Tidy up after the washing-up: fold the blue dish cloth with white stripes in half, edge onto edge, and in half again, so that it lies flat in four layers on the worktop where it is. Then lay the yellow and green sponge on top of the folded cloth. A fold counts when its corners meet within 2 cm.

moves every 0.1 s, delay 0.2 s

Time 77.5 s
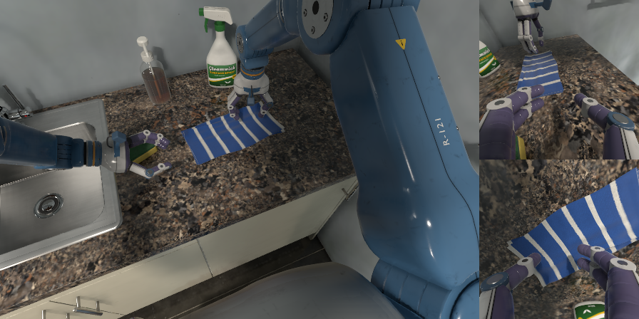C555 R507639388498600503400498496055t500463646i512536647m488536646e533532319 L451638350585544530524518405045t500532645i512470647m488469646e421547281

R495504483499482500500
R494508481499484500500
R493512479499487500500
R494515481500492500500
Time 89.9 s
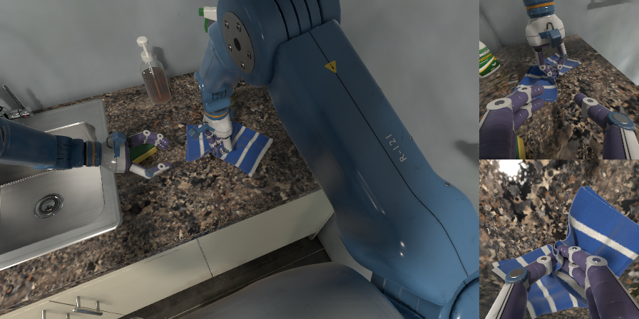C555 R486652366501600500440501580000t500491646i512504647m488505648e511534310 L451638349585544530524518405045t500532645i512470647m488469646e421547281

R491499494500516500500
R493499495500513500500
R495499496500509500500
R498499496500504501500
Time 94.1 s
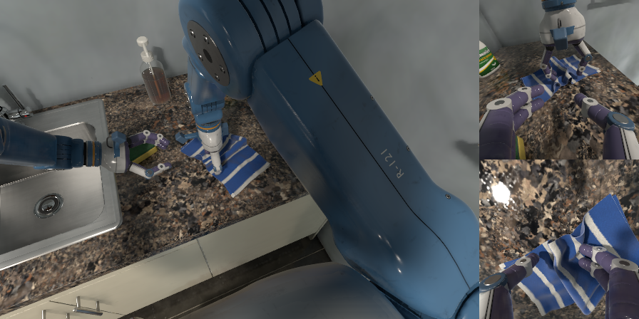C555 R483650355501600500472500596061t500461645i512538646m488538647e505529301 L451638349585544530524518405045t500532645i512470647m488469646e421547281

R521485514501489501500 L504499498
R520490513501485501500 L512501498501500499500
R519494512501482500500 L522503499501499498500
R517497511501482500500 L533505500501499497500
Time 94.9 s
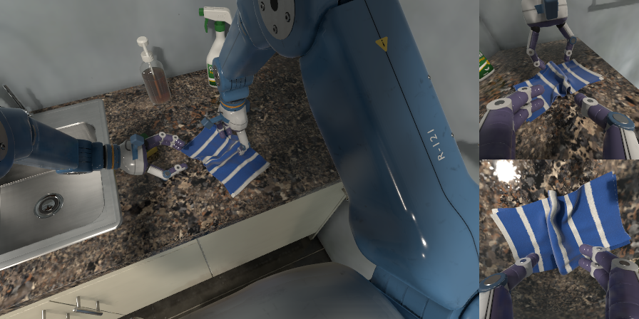C555 R497643365499600501443498582061t500461645i512538647m488538647e520524308 L463640350586541531526518405045t500532645i512470647m488469646e430548284

R501499499 L531510504501500498500
L525509504
L520508503
L513504501
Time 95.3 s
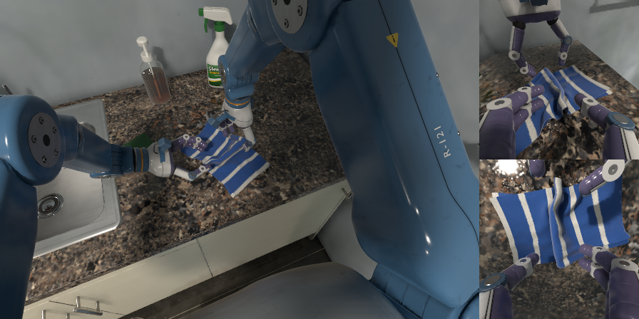C555 R499643367499600502437498578061t500461645i512538647m488538647e522524309 L477645352587538532527518405045t500532645i512470647m488469646e440553288

L505500499
hold
hold
R499505499501498501500t500505500i500495500m500495500 L502502497
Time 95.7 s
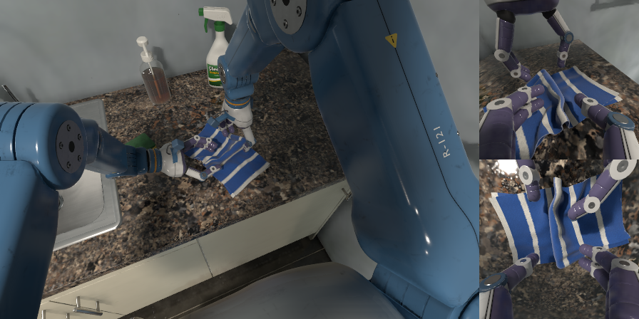C555 R499643367499600502437498578061t500461645i512538647m488538647e522524309 L482647354587537532527519406045t500532645i512470647m488469646e443555288

R497511499502496501500 L502505497t500495499i500504499m500504499
R497514500502495502500t500505500i500495500m500495500 L502507497t500497500i500502500m500503500
R497514500502496502500i500498500m500498500 L502506497501501500500t500493499i500506499m500506499
R497513500502496503500t500510498i500492499m500492499 L503506496t500501501i500500501m500499501
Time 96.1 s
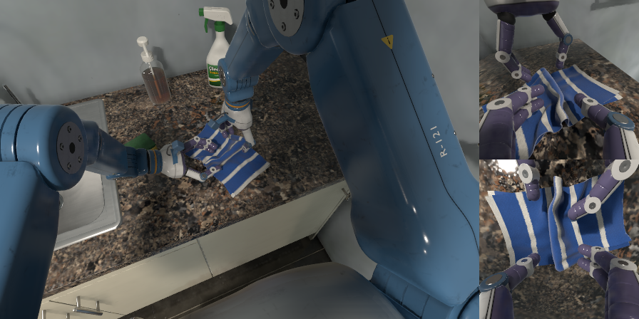C555 R498645367498600504435496576055t500464645i512536647m488535647e522525310 L482649354587537532527519406044t500531645i512470646m488470646e443557289

R497511499502496502500t500504500i500497500m500497500 L503505496501500500500t500494499i500505499m500504500
R499506499502498501500t500513497i500490498m500490498 L502502497502500500500t500500501i500501501m500501501
Rt500503501i500496500m500496500 L502499497503501500500t500494499i500504499m500504499
Rt500503501i500496500m500496500 L502498497503502501500t500499501i500502501m500503501
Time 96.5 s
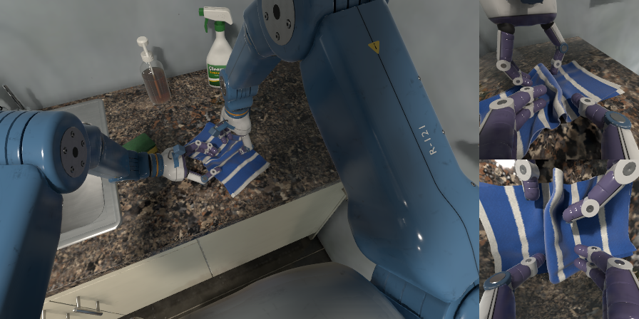C555 R497651368495600506431493572042t500471644i512530646m488529646e521529312 L482652353587537532527520406037t500527645i512473646m488473646e442559289

Rt500501502i500497501m500497501 L502498497503502501500t500493498i500505499m500506499
Rt500503501i500497501m500497501 Lt500501501i500501501m500501501
Rt500504500i500496500m500496500
Rt500505500i500495500m500495500 Lt500503501i500499500
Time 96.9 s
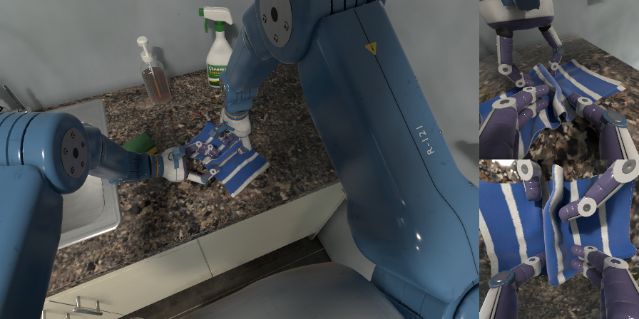C555 R497652368495600507431492571033t500475645i512525646m488525646e521529312 L482652353587537532525524406028t500523645i512477646m488477646e442560289

Rt500505500i500495500m500495500 Lt500498500i500502500m500502500
Rt500505500i500496500m500495500 Lt500493498i500505498m500505498
Rt500505500i500495500m500495500 Lt500496499i500503499m500504499
Rt500505500i500495500m500495500 Lt500488496i500510497m500510497
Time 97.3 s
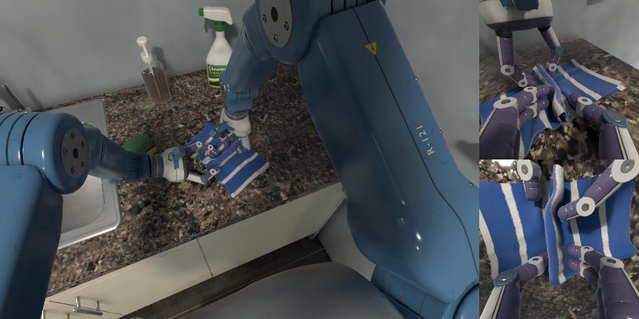C555 R497652368495600507431492571022t500481645i512520646m488520646e521529312 L482652353587537532524524406029t500523645i512478647m488477647e442560289

Rt500505500m500495500 Lt500498500i500502500m500502500
Rt500505500i500495500m500495500 Lt500490497i500508498m500507498
Rt500505500i500495500m500495500 Lt500501501i500499501m500500501
Rt500505500i500495500m500495500 Lt500505503i500497502m500497502
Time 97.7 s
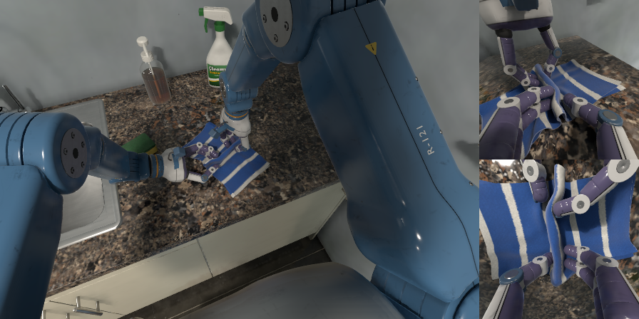C555 R497652368495600507431492571011t500486646i512515646m488514647e521529312 L482652353587537532524524406012t500514643i512485645m488485645e442560289

Rt500505500i500495500m500495500 Lt500504502i500498501m500498501
Rt500505500i500495500m500495500 Lt500496499i500503499m500503499
Rt500506500i500495500m500494500 L502497498t500486494i500510496m500510496
Rt500507499i500494499m500493499 Lt500497501i500503501m500503501
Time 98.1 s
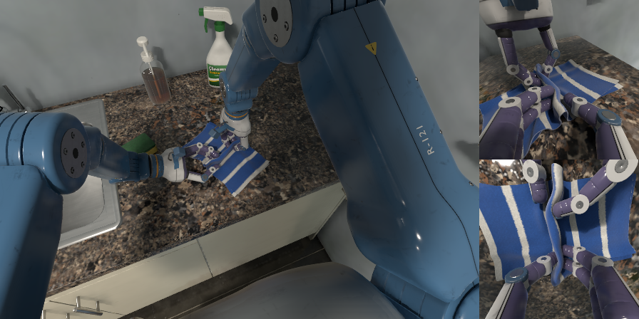C555 R497652368495600507431492571001t500492646i512510647m488509647e521529312 L482652353587537532524524406015t500516645i512484646m488484646e442560289

Rt500502499i500493499m500492499 Lt500501503m500501502
Ri500492499m500496498 L502498497t500502504i500500503m500500503
Ri500492499 Lt500498501i500503501m500503501
Rt500516493i500490495m500488494 Lt500495500i500505500m500505500
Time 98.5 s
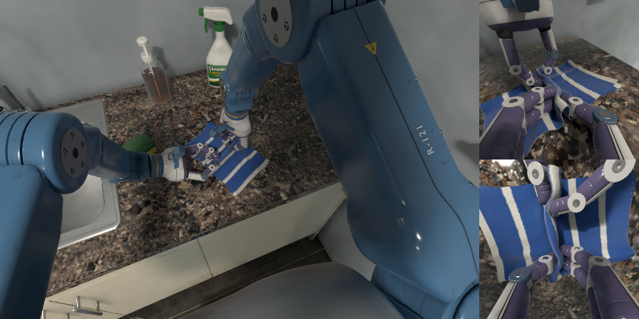C555 R497652368495600507431492572000t500492648i512508648m488508649e521529312 L482652353587537532524524406005t500510644i512488646m488488646e442560289

Rt500527486i500483490m500480490 Lt500495500i500506500m500506500
Rt500534478i500477485m500474485 Lt500495500i500506500m500506500
Rm500474486 Lt500494499i500506499m500507499
Lt500497499i500508499m500508499
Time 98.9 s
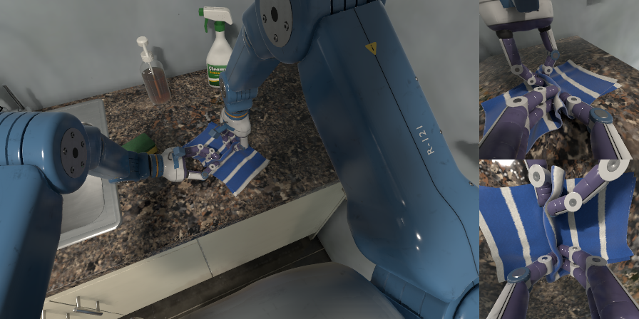C555 R497652368495600507431492572000t500492647i512506648m488506647e521529312 L482652353587537532524524406000t500508646i512491647m488491647e442559289

Lt500490495i500508496m500509496
Rt500531480 Lt500479489i500517492m500518491
Lt500469481i500524487m500525486
Lt500468479i500525486m500526485
hold
L502497497t500469480
hold
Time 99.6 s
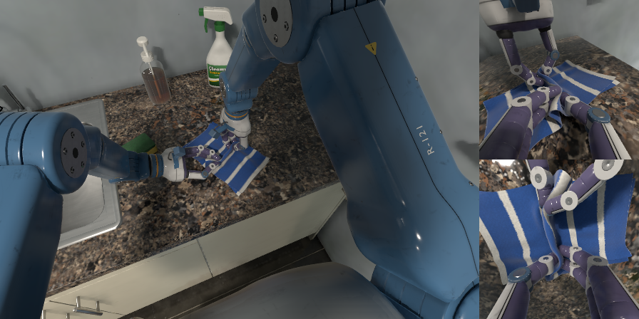C555 R497652368495600507431492572000t500494646i512506647m488506647e521529312 L482652353587537532524524406000t500506646i512495647m488494648e442560289

hold
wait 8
R500492497499500500500 L501491498496499500500
R500484497498501498500 L500484498491499499500
R500474497496502497500 L500476498486499499500
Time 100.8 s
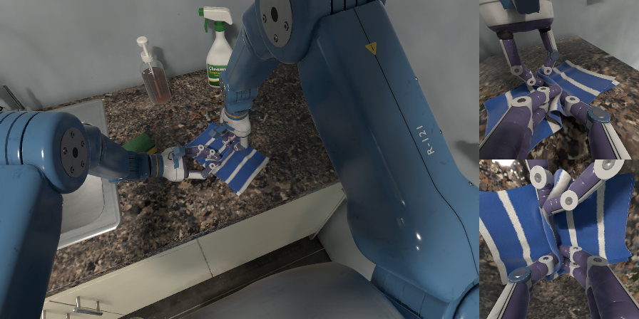C555 R497652368495600507431492572000t500494646i512506647m488506647e521529312 L482652353587537532524524406000t500506646i512495647m488494648e442559289

R500468496496503497500 L499470498484499499500
R500464495497504497500 L499465498487501499500
R500462494498505498500 L499463496492503499500
R500461492498507499500 L499462495496504499500
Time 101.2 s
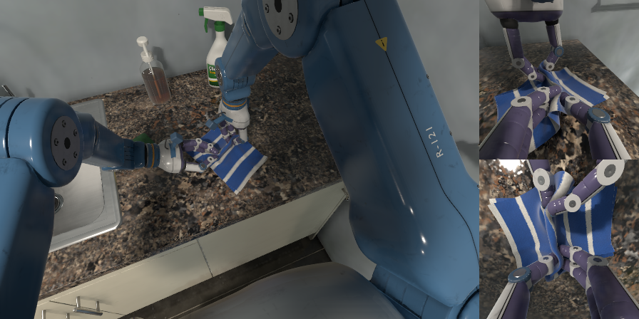C555 R497643368499600502432497574000t500494646i512506647m488506647e521524309 L481644353587542527527507404000t500506646i512495647m488494648e444552287

R501462490499509500500 L499462494499504499500
R502463488500510500500 L499463493500503498500
R503463486500511500500 L499463493501502497500
R503468486500511500500 L500468492501501496500
